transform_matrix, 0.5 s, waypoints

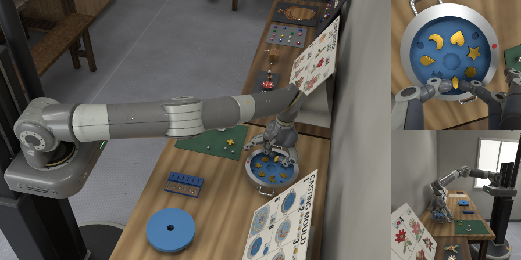R 700 328 29, -3 2 -100, -88 46 3, 9, tips 0 -19 158, 30 110 167, 0 14 160, -30 113 167. Camera 658 -706 1122, -17 70 -69, 97 23 -1
matrix: -0.465 -0.885 -0.029 0.700 -0.885 0.465 0.015 0.328 0.000 0.033 -0.999 0.029; gripper: 0.009; thumb: 0.000 -0.019 0.158; index: 0.030 0.110 0.167; middle: 0.000 0.014 0.160; ring: -0.030 0.113 0.167

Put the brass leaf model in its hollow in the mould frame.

matrix: -0.465 -0.885 -0.029 0.699 -0.885 0.465 0.015 0.328 0.000 0.033 -0.999 0.027; gripper: 0.000; thumb: 0.000 -0.017 0.157; middle: 0.000 0.011 0.159; ring: -0.030 0.117 0.164
